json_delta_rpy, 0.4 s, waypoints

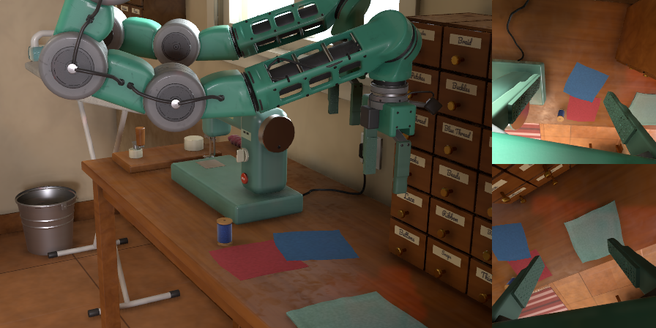R 457 -306 250, 0 0 -100, 0 -100 0, 104. L 547 61 276, 0 0 -100, 0 -100 0, 104. Base. Camera -161 -1434 659, 29 91 -29, 95 -30 0

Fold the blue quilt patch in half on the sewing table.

{"right": {"position": {"x": -0.6, "y": -0.3, "z": -0.3}, "rotation": {"roll": 0.0, "pitch": 0.1, "yaw": 0.0}}, "left": {"position": {"x": -0.7, "y": -0.3, "z": -0.5}}, "base": {"forward": -24.0, "left": -28.3, "turn_left": -11.7}}
